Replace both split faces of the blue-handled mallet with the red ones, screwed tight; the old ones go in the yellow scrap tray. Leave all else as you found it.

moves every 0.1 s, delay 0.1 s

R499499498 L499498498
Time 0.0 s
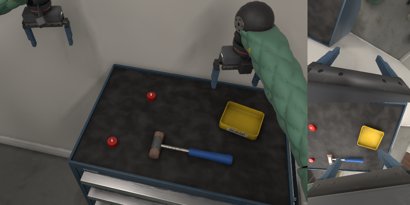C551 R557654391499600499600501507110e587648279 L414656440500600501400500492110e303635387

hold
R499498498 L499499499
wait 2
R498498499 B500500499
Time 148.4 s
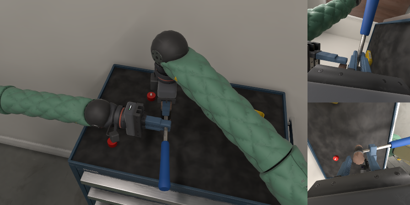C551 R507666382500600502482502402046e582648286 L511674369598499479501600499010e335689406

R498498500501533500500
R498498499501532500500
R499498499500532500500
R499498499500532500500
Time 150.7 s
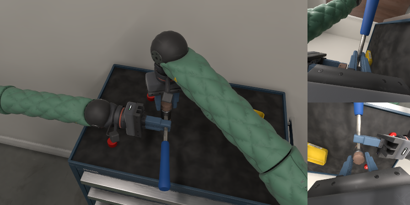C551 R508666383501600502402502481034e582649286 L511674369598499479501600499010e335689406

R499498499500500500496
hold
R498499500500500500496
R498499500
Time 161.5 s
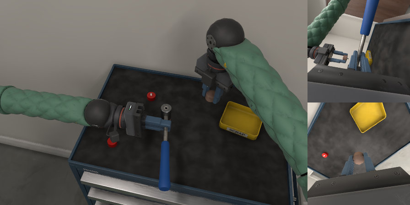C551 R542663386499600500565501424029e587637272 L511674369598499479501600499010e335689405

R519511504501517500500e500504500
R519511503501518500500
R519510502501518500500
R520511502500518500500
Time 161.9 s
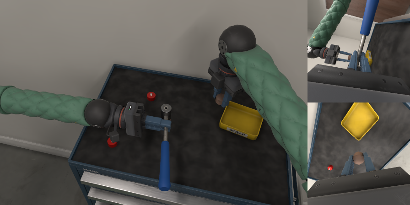C551 R551669388499600501544501410029e588638269 L511674369598499479501600499010e335689405

R519510502500517500500
R519510503500518499500
R519511503500518499500
R519511503500518500500
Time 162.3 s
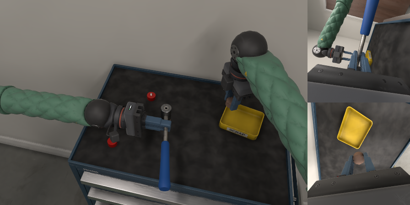C551 R559674389499600501520501402029e588640268 L511674369598499479501600499010e335689405

R519512503500518500500
R519512503500518500500
R518511503501517499500
R518510503501517499500
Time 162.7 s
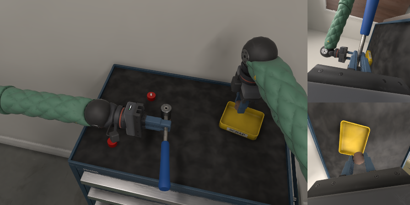C551 R568680391499600501495501400029e588642267 L511674369598499479501600499010e335689405

R518511503500518500500e498503507
R518514502500517500500
R515521501500514500500
R511528500500511499500
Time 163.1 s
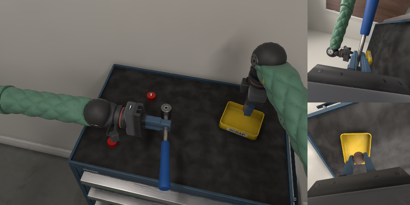C551 R575686393499600501472501404029e589643266 L511674369598499479501600499010e335688405

R507527499500508499500
R504521499501506500500
R503517499501505500500
R502511500500503500500
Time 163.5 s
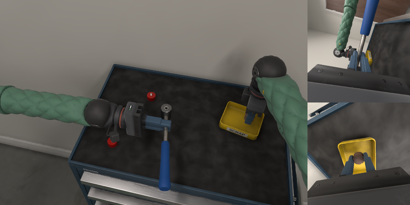C551 R578697393500600501462501407029e588647265 L511674369598499479501600499010e335688405

R501504500
hold
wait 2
R498499499
R498501500
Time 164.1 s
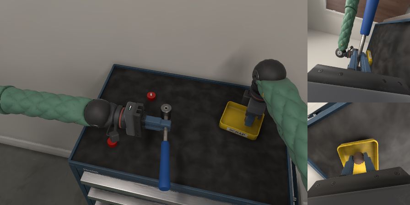C551 R579699393500600501461501408029e588647265 L511674369598499479501600499010e335688405

R499503500
R499503500
R498503499
R498502499
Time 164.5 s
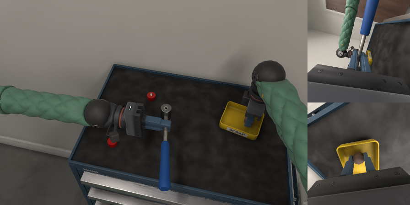C551 R579700393500600501461500408029e588648266 L511674369598499479501600499010e335688405

R498502499
R499502500
R499498499
hold
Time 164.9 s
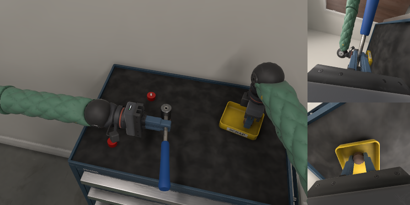C551 R579702393500600501461501408029e588648266 L511674369598499479501600499010e335688405

hold
hold
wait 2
R499498500500500500521
L498497499497500500500
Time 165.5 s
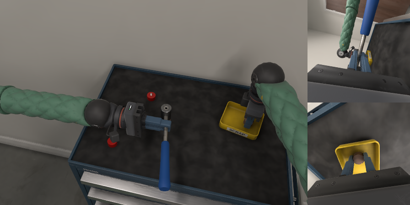C551 R579702393500600501461500408033e588648266 L511674369598499479501600499010e335688405

L498496499495500501500
L499495499493500501500
L499493499491500501500
L499493499489501502500
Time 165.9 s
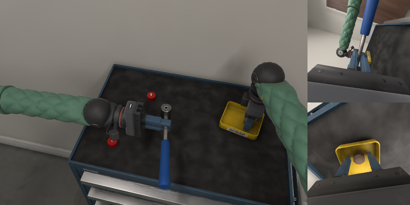C551 R579702393499600501461500408050e588648266 L511673369598499479499600491010e335689405

L498492500487501503500
R499497499 L498492501485500503500
R499496499 L498491500482500503500
R499493499 L499491500481500504500
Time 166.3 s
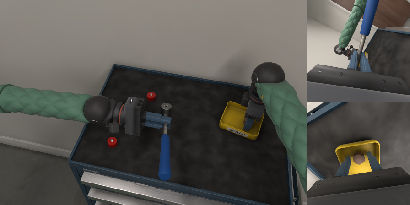C551 R579701393499600501461500408050e588648266 L511671369598500479494596471010e335689405

R498492499 L500491501482500504500
R498491499 L500492501482500503500
R498490499 L500492501482500503500
R499487500 L500491502482500503500e504491504
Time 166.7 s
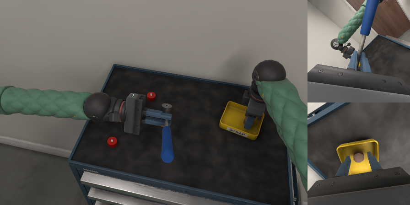C551 R579698393500600501461501408050e588647266 L511668370598500479488585448010e336692404

R499486500 L500491503482500503500e504489505
R499486500 L499492503482501504500e504494503
R498486499 L500493503482501504500e505499501
R498486499 L500492503482500503500e505498501
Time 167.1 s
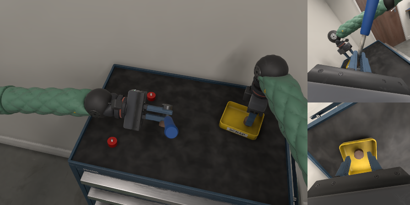C551 R579694393499600501461500408050e588646266 L512666373598501478483568429010e337693403

R498486499 L500493503482500503500
R497486499 L500493503482500503500
R497485499 L500493504482500504500
R497487499 L500495504482500504500
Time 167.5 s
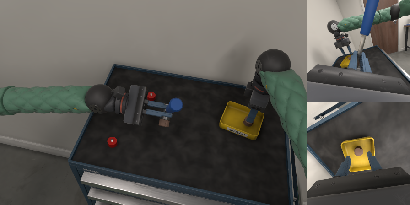C551 R578689393500600501461500408050e588644266 L512664375598501478480546413010e338695402

R497487499 L500494505483500503500
R496488499500501500500 L500495504483500503500
R496487498 L500494504482500503500
R495487498 L500496504482500503500
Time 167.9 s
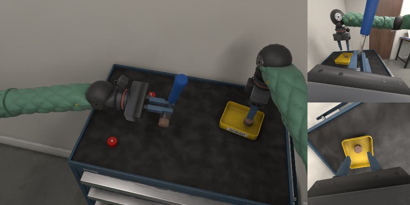C551 R578684393499600501461500408050e588643266 L513663378598501478479522405010e339698401

R494487498 L501496505483500503500
R493488498 L501497505483500503500e506501500
R493489498 L500497505482500503500
R493489498500501499500 L500498505483500503500
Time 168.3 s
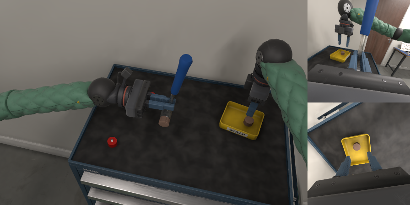C551 R576680393499600501461500408050e589642266 L514663380598501478478496402010e340700400

R493489498 L500498505483501503500
R492489498 L501498505483501503500
R492489498 L500499505483500504500
R491488498 L500500504483500504500
